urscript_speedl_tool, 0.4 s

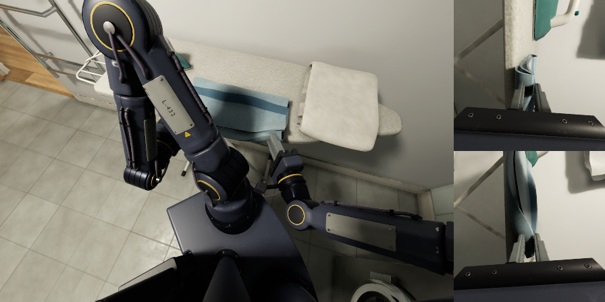R 136 482 273, -20 15 97, 5 -99 16, 16. L -139 483 362, 32 17 93, 6 -99 16, 17. Camera 1404, 0 90 44, 100 0 0

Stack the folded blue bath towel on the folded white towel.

speedl(in_tool([0.000, 0.000, 0.000, 0.00, 0.00, 0.00]), a=5) # right
rq_move(228) # right
speedl(in_tool([0.000, -0.001, 0.000, 0.01, 0.00, 0.00]), a=5) # left
rq_move(226) # left
